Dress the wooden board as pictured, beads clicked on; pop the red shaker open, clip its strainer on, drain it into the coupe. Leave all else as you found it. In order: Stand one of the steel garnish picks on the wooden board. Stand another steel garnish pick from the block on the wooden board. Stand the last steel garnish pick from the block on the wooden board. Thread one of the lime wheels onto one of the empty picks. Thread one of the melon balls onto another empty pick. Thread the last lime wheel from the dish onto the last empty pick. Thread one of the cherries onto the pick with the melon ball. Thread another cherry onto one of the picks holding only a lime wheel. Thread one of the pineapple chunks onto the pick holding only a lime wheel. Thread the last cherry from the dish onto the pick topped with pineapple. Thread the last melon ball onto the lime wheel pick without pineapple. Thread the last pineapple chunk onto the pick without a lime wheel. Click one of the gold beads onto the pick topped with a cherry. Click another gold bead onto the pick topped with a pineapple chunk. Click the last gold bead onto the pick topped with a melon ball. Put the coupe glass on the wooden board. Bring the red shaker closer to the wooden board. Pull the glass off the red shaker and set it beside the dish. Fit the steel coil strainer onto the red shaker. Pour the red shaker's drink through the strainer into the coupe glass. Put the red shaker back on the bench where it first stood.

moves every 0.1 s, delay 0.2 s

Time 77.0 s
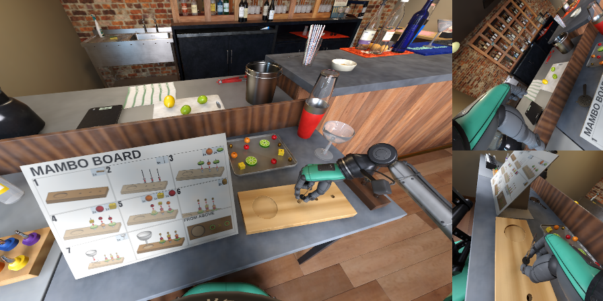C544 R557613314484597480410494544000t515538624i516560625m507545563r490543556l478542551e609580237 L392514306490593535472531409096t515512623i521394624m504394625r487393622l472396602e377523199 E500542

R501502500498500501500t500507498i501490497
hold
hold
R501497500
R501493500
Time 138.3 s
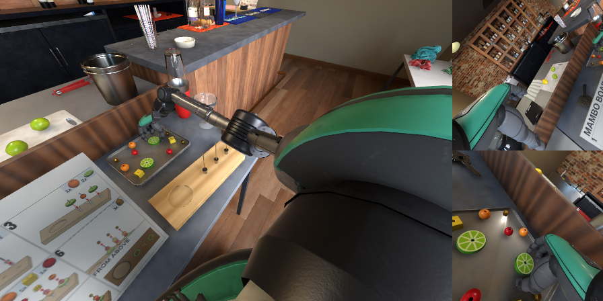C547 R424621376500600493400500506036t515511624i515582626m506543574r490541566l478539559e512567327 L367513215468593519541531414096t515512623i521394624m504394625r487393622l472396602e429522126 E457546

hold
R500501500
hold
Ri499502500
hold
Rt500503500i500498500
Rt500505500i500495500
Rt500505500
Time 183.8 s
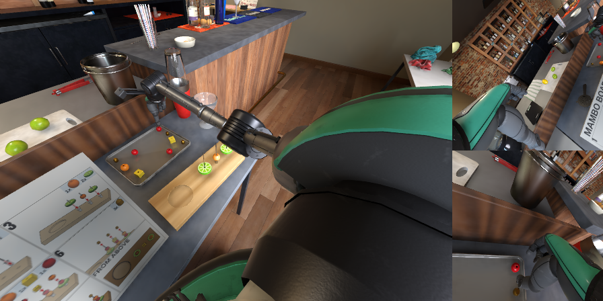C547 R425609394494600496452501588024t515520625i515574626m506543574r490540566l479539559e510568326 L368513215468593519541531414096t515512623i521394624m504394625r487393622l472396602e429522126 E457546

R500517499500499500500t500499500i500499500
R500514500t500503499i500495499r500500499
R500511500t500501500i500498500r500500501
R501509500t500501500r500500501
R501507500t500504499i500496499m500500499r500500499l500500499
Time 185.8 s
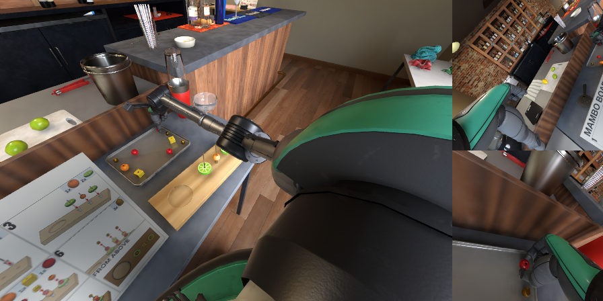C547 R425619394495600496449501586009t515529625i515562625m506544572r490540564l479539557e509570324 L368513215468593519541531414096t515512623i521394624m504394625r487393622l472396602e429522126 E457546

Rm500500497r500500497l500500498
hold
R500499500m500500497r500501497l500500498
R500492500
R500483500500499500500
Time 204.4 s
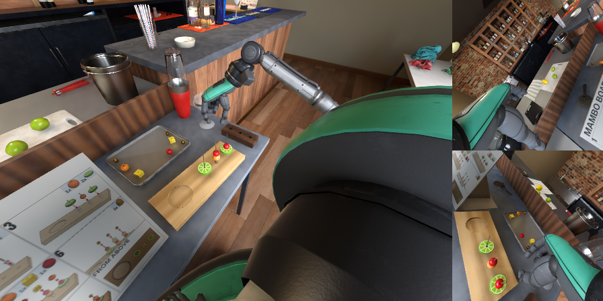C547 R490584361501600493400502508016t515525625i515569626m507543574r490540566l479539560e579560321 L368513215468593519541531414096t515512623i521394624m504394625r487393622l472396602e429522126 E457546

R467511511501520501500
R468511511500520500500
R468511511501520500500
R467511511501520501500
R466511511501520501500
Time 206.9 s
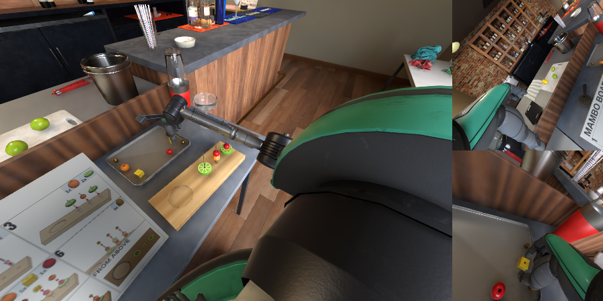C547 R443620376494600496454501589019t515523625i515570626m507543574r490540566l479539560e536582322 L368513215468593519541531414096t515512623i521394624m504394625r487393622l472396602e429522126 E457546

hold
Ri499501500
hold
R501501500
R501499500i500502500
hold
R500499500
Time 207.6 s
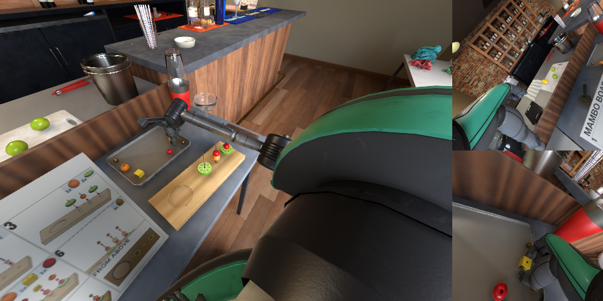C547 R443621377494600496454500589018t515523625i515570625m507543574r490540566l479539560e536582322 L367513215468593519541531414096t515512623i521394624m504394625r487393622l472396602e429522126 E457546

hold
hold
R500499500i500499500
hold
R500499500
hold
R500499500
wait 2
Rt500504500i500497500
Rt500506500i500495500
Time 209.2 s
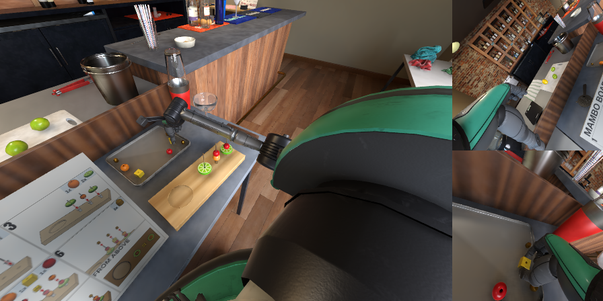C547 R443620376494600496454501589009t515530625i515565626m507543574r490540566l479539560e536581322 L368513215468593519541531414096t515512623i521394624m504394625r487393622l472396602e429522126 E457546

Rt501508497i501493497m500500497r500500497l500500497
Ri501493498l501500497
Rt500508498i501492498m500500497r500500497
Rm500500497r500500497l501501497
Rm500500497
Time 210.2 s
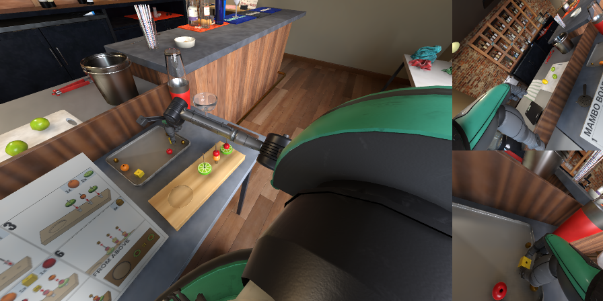C547 R443620376494600496454501589008t515531624i515564625m507544567r490541559l479540554e536581322 L368513215468593519541531414096t515512623i521394624m504394625r487393622l472396602e429522126 E457546

R503469497500495500500
R508467492500491500500
R513469486500487500500e521489508
R519474481500483500500
R522479478499481500500
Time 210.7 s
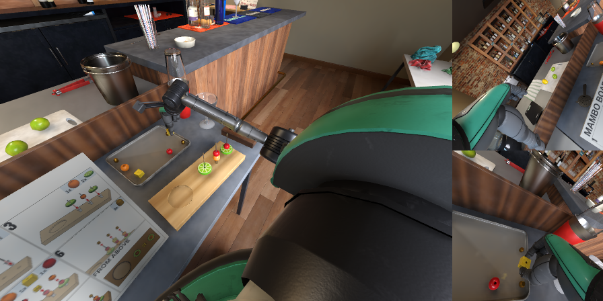C547 R446603373494600496443500582008t515531625i515564626m507545565r490542558l479541552e541577326 L367513215468593519541531414096t515512623i521394624m504394625r487393622l472396602e429522126 E457546

R522483476499481500500
R522484476499481500500
R522484477499480499500
R521484478499480499500
R521485478499481500500
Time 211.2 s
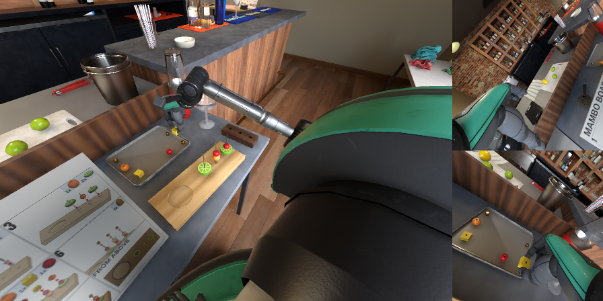C547 R457594362496600495421500561008t515531625i515564626m507545565r490542558l479541552e554573326 L367513215468593519541531414096t515512623i521394624m504394625r487393622l472396602e429522126 E457546

R521485477499481500500
R521485477499480500500
R521484478499480500500
R522484477499481500500
R522485477499481500500
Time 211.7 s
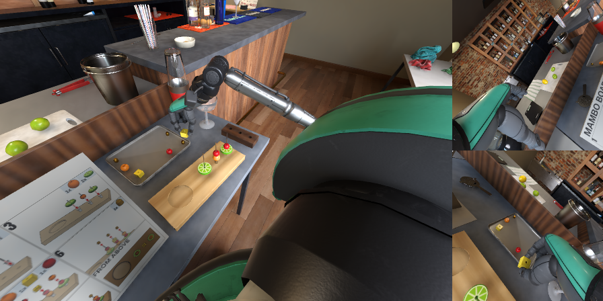C547 R468586350499600494404500529008t515531625i515564626m507545565r490542558l479541552e568566325 L367513215468593519541531414096t515512623i521394624m504394625r487393622l472396602e429522126 E457546

R522486477498481499500
R520487479498482499500
R516492483499485500500
R513498487499488500500
R510507490499491500500
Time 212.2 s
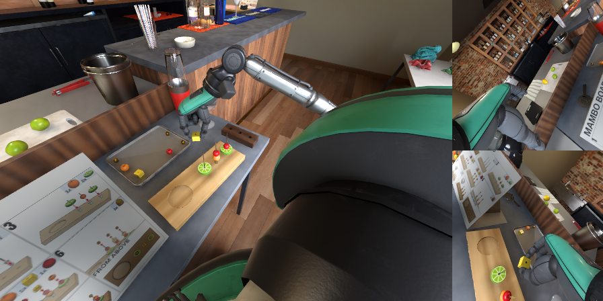C547 R480579337501600494400501494008t515531625i515564626m507545565r490542558l479541552e579558322 L367513215468593519541531414096t515512623i521394624m504394625r487393622l472396602e429522126 E457546

R508513492499492500500
R505517494500494499500
R502517497500496499500
R501511499
hold
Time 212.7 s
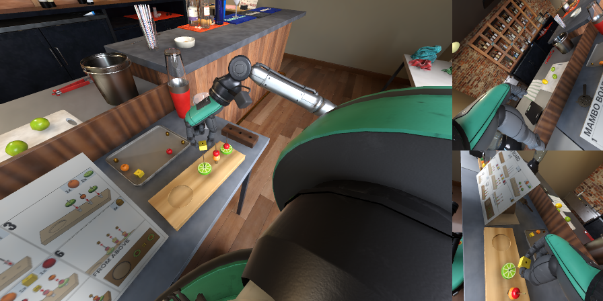C547 R483584333502600494402501482008t515531625i515564626m507545565r490542558l479541552e582559320 L367513215468593519541531414096t515512623i521394624m504394625r487393622l472396602e429522126 E457546

hold
hold
R499504500
R498508501
R498509501
R499507500
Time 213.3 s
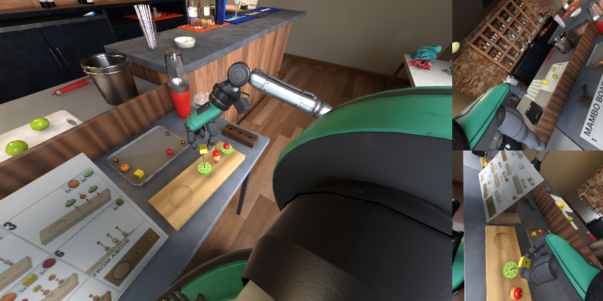C547 R483588333503600493402501481008t515531625i515564626m507545565r490542558l479541552e582560319 L367513215468593519541531414096t515512623i521394624m504394625r487393622l472396602e429522126 E457546

R500505500
hold
R500500500
hold
R500501500
R500507500
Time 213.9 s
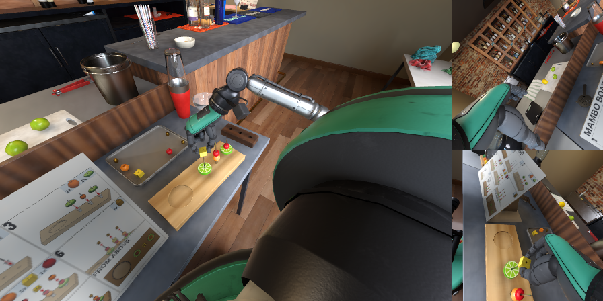C547 R483590334502600493402501481008t515531625i515564626m507545565r490542558l479541552e582561318 L367513215468593519541531414096t515512623i521394624m504394625r487393622l472396602e429522126 E457546

R500515500
R500522500
R501526500
R501526500
R500523499
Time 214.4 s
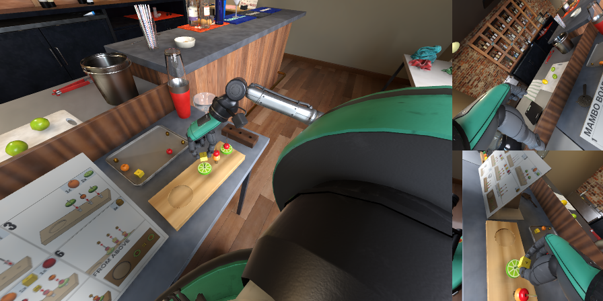C547 R483598334503600493402501481008t515531625i515564626m507545565r490542558l479541552e582563317 L367513215468593519541531414096t515512623i521394624m504394625r487393622l472396602e429522126 E457546

R499518500
R500513500
R500507500
hold
hold
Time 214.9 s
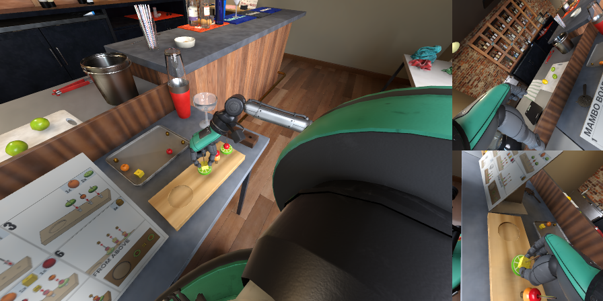C547 R483608333503600493402501481008t515531625i515564626m507545565r490542558l479541552e583567314 L368513215468593519541531414096t515512623i521394624m504394625r487393622l472396602e429522126 E457546

hold
Rt500503499i500496499
Rt500501500i500499500
Rt500499500i500501500
Rt500499500i500502500
Rt500498500i500502500
Rt500497500i500503500
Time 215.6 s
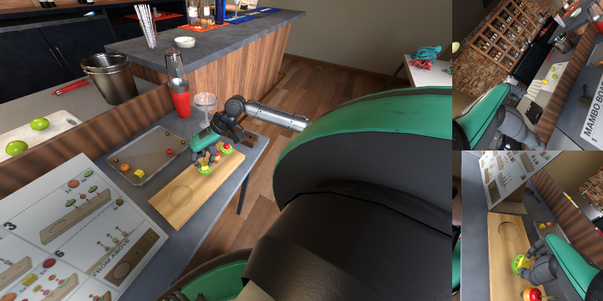C547 R483608333502600493402501481010t515530625i515566626m507545565r490542558l479541552e583567314 L368513215468593519541531414096t515512623i521394624m504394625r487393622l472396602e429522126 E457546

Rt500495500i500503500m500499503r500500502l500499502
Rt500497500i500501500m500499505l500499503
Rt500498499m499500506r500499506
Rm499500506
R500494500m500499503r500499505l500500502
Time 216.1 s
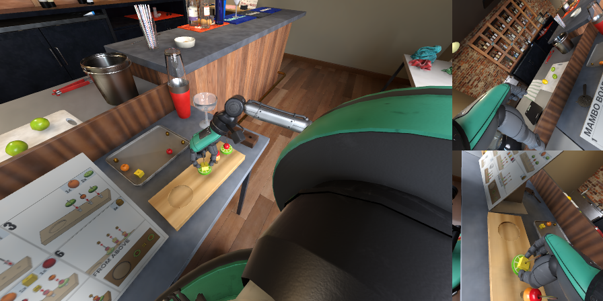C547 R483608334502600493402501481016t515526625i515569626m507544569r490542560l478540555e583567314 L367513215468593519541531414096t515512623i521394624m504394625r487393622l472396602e429522126 E457546

R500484500m500500502r500500502
R500470500m500500502r500500502
R500458500t500501500l501500502
R499453501
R497457501
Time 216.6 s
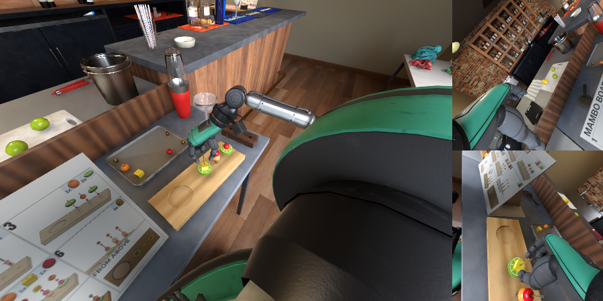C547 R483599334502600494402501481016t515525624i515569626m506543574r490541566l478540557e583565316 L367513215468593519541531414096t515512623i521394624m504394625r487393622l472396602e429522126 E457546

R492468505l500500501
R485483510
R476498517
R467511523l501499501
R460518526
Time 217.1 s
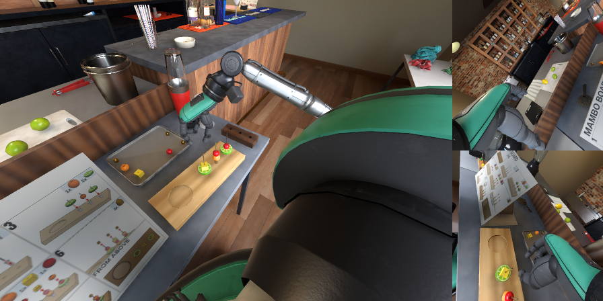C547 R476583338503600493402501481015t515526624i515569626m506543574r490541566l478540559e573562325 L368513215468593519541531414096t515512623i521394624m504394625r487393622l472396602e429522126 E457546

R456521527500499501500
R455522528
R456522528
R461524525
R469527520
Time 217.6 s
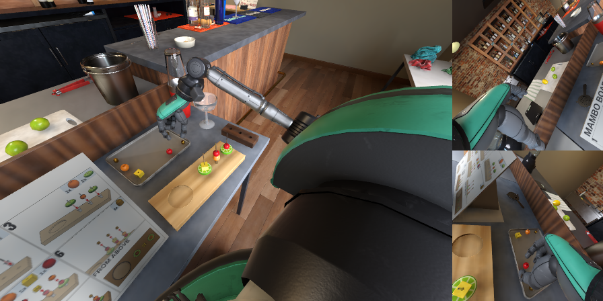C547 R456592351503600492402501479015t515526624i515569626m506543574r490540566l479539560e553569329 L368513215468593519541531414096t515512623i521394624m504394625r487393622l472396602e429522126 E457546

R480528514
R490525507
R497518503
hold
hold
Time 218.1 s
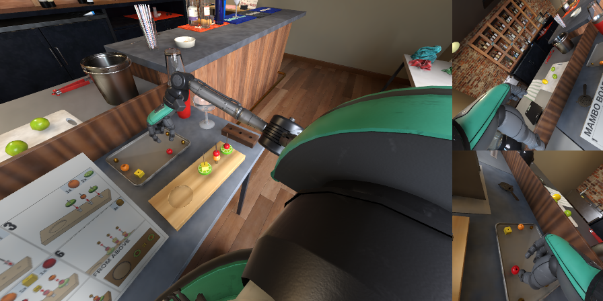C547 R444605359503600493402501479015t515526624i515569626m506543574r490540566l479539560e537572329 L368513215468593519541531414096t515512623i521394624m504394625r487393622l472396602e429522126 E457546

R501500500
hold
hold
R501509501t500497500i500502499
R501518502
R501525502
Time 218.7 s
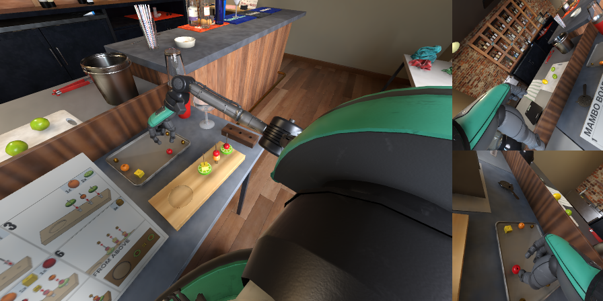C547 R444606359502600494402501480015t515526624i515569626m506543574r490540566l479539560e537573329 L367513215468593519541531414096t515512623i521394624m504394625r487393622l472396602e429522126 E457546

R501527502
R501524501
R501517500
R500508500
hold
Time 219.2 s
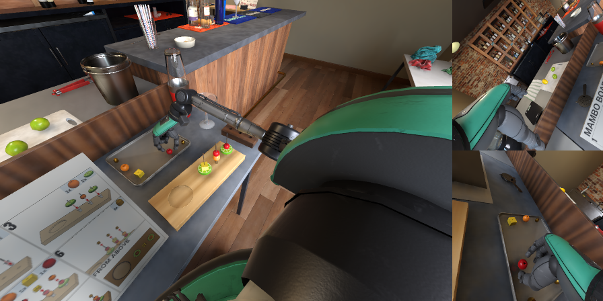C547 R445618360502600493402501480019t515523624i515571625m506543575r490540566l479539560e537576326 L368513215468593519541531414096t515512623i521394624m504394625r487393622l472396602e429522126 E457546

hold
hold
Rt501505500i500497500
hold
Ri499497500
Rt500504500i500497500
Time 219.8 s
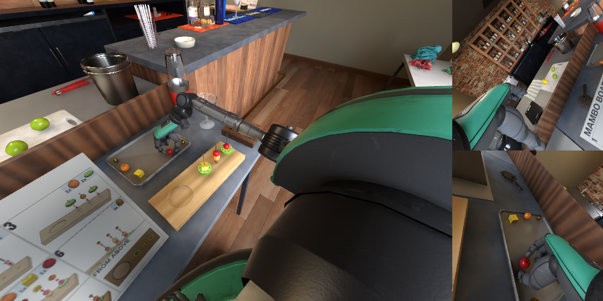C547 R445620360502600494402501480016t515525624i515569625m506543574r490540566l479539560e537577326 L368513215468593519541531414096t515512623i521394624m504394625r487393622l472396602e429522126 E457546

Ri500496500
Rt499503500i500496500
Rt500503500i500496500
Rt500499500i500499500
Rt501504499i501496499m500500498r500500498l500501499
Rt501506498i501494498m500500497r500500497l500500497
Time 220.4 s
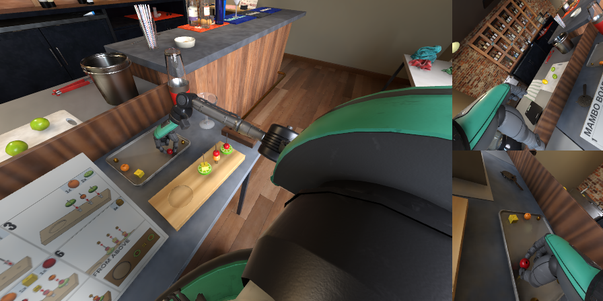C547 R445620360502600494402501480009t515530624i515565625m506543574r490540566l479539560e537577326 L367513215468593519541531414096t515512623i521394624m504394625r487393622l472396602e429522126 E457546

Rt501508498i501494498m500500497
Rm500500497r500500497l501500497
Rm500500497r500500497
Ri500494499m500500497l501501498
Rm500500497r500500497l500500498
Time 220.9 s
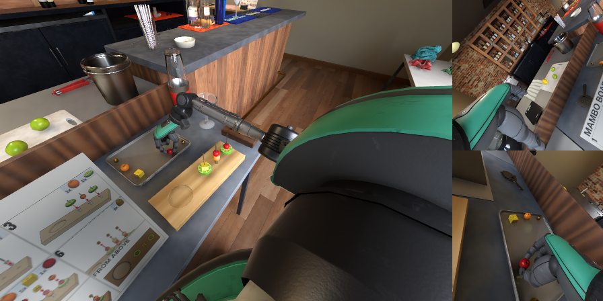C547 R445620360502600494402501480008t515531624i516564625m506543571r490540563l479539556e537577326 L367513215468593519541531414096t515512623i521394624m504394625r487393622l472396602e429522126 E457546

R500495500
R500486500t500505499m500500497r500501498l500501498
R501477500
R502471499500499500500
R506467495i501495499m500501499r500501499
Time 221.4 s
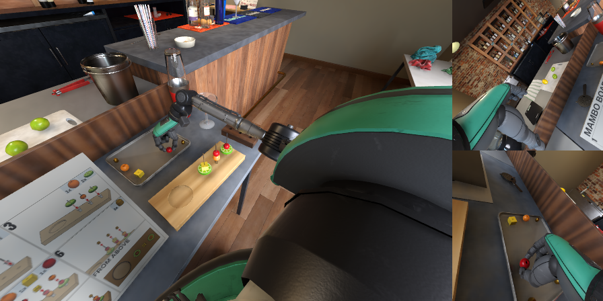C547 R445616360502600494402501480008t515531624i515564625m507544566r490541559l479540553e537576327 L368513215468593519541531414096t515512623i521394624m504394625r487393622l472396602e429522126 E457546

R514465490500498500500
R524466484499498500500
R533469479499497500500
R538470476499496500500
R539471474499496499500
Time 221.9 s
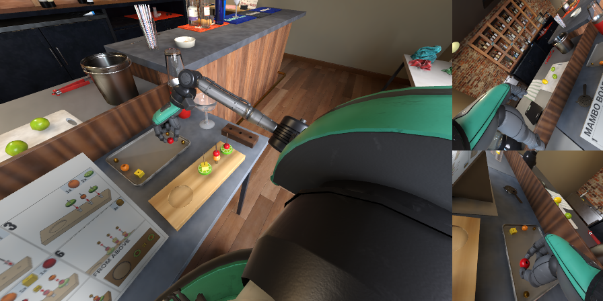C547 R454598353502600494403500476008t515531624i515564625m507544565r490542558l479541553e548572329 L367513215469593519541531414096t515512623i521394624m504394625r487393622l472396602e429522126 E457546

R539471474499497499500
R538471474499497499500
R536474475499496499500e538478495
R532479478499496500500
R526489483
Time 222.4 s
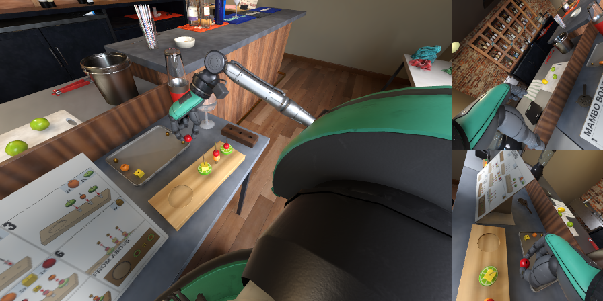C547 R473584341502600494404501471008t515531624i515564625m507544565r490542558l479541553e565566327 L367513215468593519541531414096t515512623i521394624m504394625r487393622l472396602e429522126 E457546

R519502488499498499500
R511513492
R505518497
R502515499
hold
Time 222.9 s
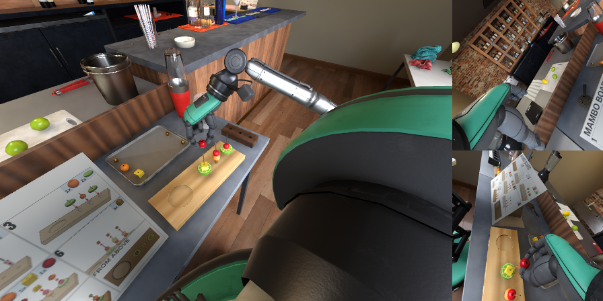C547 R483583334503600494405501468008t515531624i515564625m507544565r490542558l479541553e579558322 L368513215468593519541531414096t515512623i521394624m504394625r487393622l472396602e429522126 E457546

hold
hold
R498505500
R497510500
R498511500
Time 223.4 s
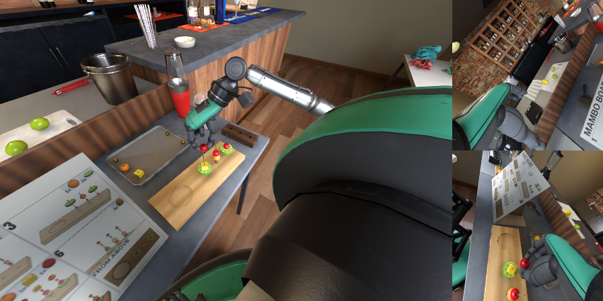C547 R483586334503600494405501468008t515531624i515564625m507544565r490542558l479541553e580559321 L368513215468593519541531414096t515512623i521394624m504394625r487393622l472396602e429522126 E457546

R500509500
R500505500
hold
Rt502505499
hold
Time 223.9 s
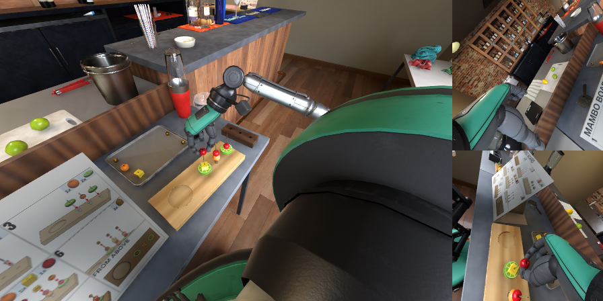C547 R483591333503600493405501468008t515531624i515564625m507544565r490542558l479541553e580560321 L368513215468593519541531414096t515512623i521394624m504394625r487393622l472396602e429522126 E457546

R500501500
R501509500
R501517500
R500523500
R500525500t500506498i501494498
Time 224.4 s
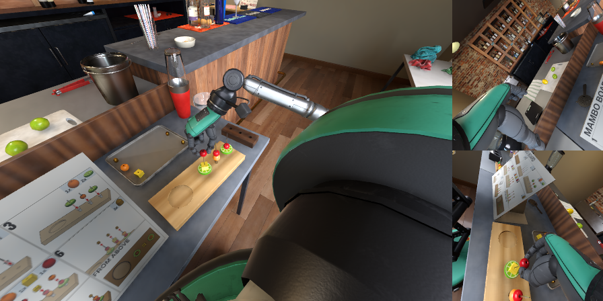C547 R483593333503600493405501468008t516531624i515564625m507544565r490542558l479541553e580561320 L368513215468593519541531414096t515512623i521394624m504394625r487393622l472396602e429522126 E457546

R500521500
R500515500
R500508500
hold
hold
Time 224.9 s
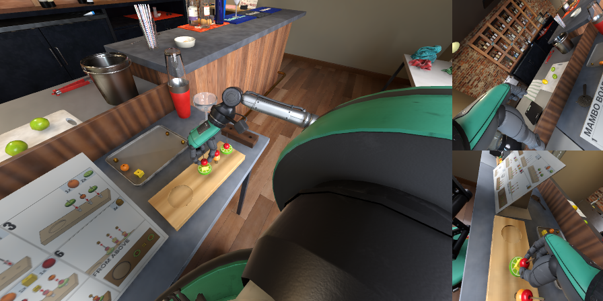C547 R483604333503600493405501468008t516531624i516564625m507544565r490542558l479541553e581564318 L368513215468593519541531414096t515512623i521394624m504394625r487393622l472396602e429522126 E457546

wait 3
R500501500
hold
hold
Rt500505499i500496499
Rt500502500i500498500
Rt500499500i500501500
Rt500499500i500501500
Rt500498500i500502500
Ri500501500
R500498500
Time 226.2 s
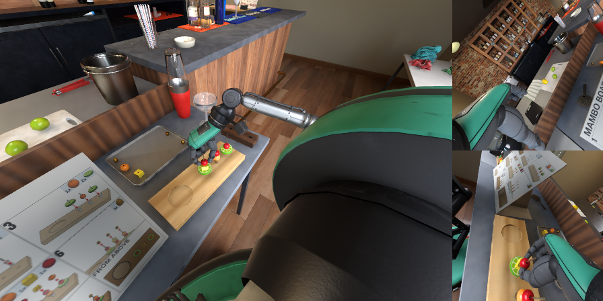C547 R483604334503600493405501468011t516529624i515566625m507544565r490542558l479541553e581564318 L368513215468593519541531414096t515512623i521394624m504394625r487393622l472396602e429522126 E457546

R500489500t500499500m500499503r500500502l500500502
R500478500t500498500i500501500m500500506r500498503l500499504
R499466500m500499506r500497504
R498458501500501500500m500500505r500498503l500500503
R492460504500505500500t499499500m500499503r500500502l500500502
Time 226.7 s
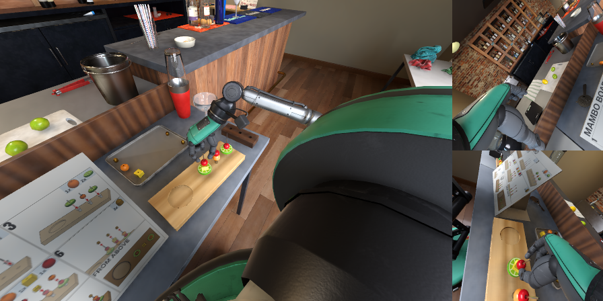C547 R483598334503600494405501468013t516527624i516567625m507544569r490540561l479540555e581563319 L368513215468593519541531414096t515512623i521394624m504394625r487393622l472396602e429522126 E457546

R484467508499509500500m500500502r500500502
R472474513499513499500m500500502r500500502l500500501
R460479516500517498500l500500501
R452486514501519497500r500501501
R448494510502519497500r500501501l501499501
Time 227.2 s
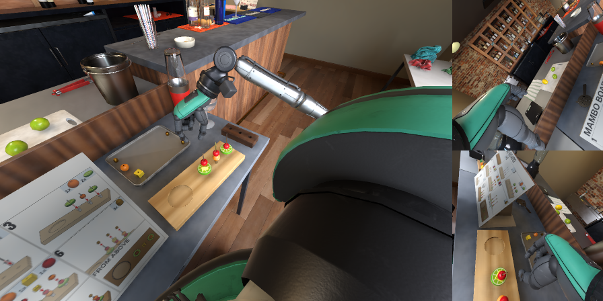C547 R474580338503600492402502482014t515526624i516567625m507543573r490539564l478540558e572561325 L368513215468593519541531414096t515512623i521394624m504394625r487393622l472396602e429522126 E457546

R446502505503518497500
R445508501504518497500
R445513498505518497500
R445516497505518497500
R447518496504517499500
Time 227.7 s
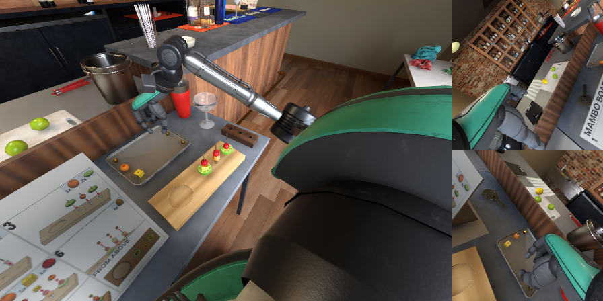C547 R443580342508600495402509519014t515526624i516567625m507543574r490540566l479539559e539566333 L368513215468593519541531414096t515512623i521394624m504394625r487393622l472396602e429522126 E457546

R448521496503517502500
R451526496501517505500
R456530496500515508500
R467536497499513508500
R478540497499510506500
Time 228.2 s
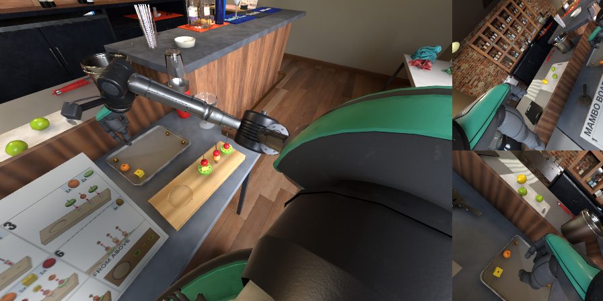C547 R418590340505600495411507546014t515526624i516567625m507543574r490540566l479539559e520568329 L368513215468593519541531414096t515512623i521394624m504394625r487393622l472396602e429522126 E457546

R488535498499506504500
R495526499500503502500
R499515500500502501500
hold
hold
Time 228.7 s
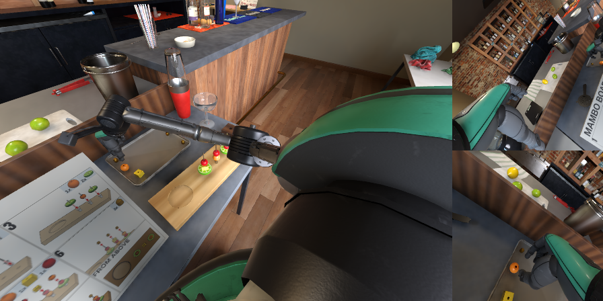C547 R409606339497600494418501557014t515526624i516567625m507543574r490540566l479539559e515575323 L368513215468593519541531414096t515512623i521394624m504394625r487393622l472396602e429522126 E457546

hold
R500509499t500494500i499506500
R500518498
R500524497
R500525498
